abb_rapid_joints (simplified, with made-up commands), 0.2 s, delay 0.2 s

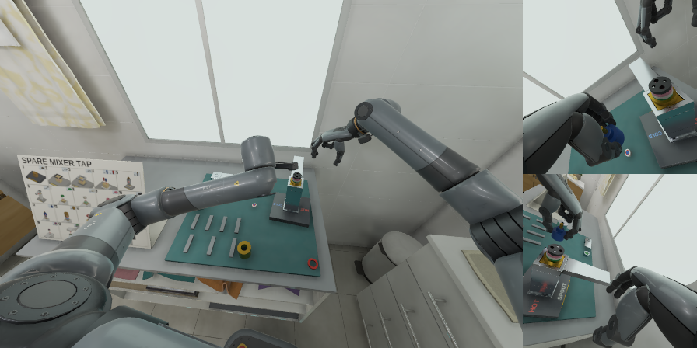R joints 69 41 -49 74 90 -69 -26, 693 -77 204, 0 0 -100, 41 91 0, 65, tips 17 6 123, 27 87 125, 6 88 124, -13 41 67. L joints 41 47 -46 125 28 -101 79, 546 124 170, 0 0 -100, -96 -26 0, 26, tips 16 -24 123, 25 -67 125, 6 -67 124, -13 -42 57. Torso joints 638. Base. Head 15 43. Camera 131 21 599, 71 19 -68, 26 -97 0
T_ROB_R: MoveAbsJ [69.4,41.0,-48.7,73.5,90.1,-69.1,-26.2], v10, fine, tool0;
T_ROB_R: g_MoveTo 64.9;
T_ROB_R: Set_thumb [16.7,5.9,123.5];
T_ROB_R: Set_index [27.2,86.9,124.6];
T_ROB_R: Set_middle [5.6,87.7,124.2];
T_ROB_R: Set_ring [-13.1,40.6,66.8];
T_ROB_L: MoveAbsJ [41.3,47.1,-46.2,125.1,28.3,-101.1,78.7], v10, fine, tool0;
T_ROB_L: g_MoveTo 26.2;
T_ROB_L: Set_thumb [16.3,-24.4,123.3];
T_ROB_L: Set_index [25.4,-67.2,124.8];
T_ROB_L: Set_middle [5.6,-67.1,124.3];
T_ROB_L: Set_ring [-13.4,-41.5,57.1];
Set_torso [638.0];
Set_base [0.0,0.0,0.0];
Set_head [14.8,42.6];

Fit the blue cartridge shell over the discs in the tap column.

T_ROB_R: MoveAbsJ [69.4,41.0,-48.7,73.5,90.2,-69.2,-26.2], v10, fine, tool0;
T_ROB_R: g_MoveTo 65.1;
T_ROB_R: Set_thumb [16.8,6.0,123.5];
T_ROB_R: Set_index [26.9,86.5,124.6];
T_ROB_R: Set_middle [5.6,87.6,124.1];
T_ROB_R: Set_ring [-13.3,40.6,66.1];
T_ROB_L: MoveAbsJ [52.6,42.1,-43.1,120.7,41.1,-95.3,59.1], v300, fine, tool0;
T_ROB_L: g_MoveTo 11.6;
T_ROB_L: Set_thumb [17.9,-41.6,118.9];
T_ROB_L: Set_index [24.4,-57.9,122.6];
T_ROB_L: Set_middle [5.6,-59.1,121.7];
T_ROB_L: Set_ring [-13.3,-41.4,57.1];
